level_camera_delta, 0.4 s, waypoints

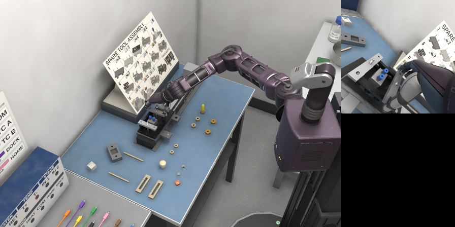R -85 1413 1251, 0 100 5, -89 -2 45, 81, tips 12 -8 104, 18 88 104, 4 88 105, -10 84 102, -24 84 88. Base. Camera 2391, -1 75 66, 100 2 0

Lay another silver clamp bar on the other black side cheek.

R501508500500500500488t499516502i499490502m500491501r500500501l500500499 B500500500
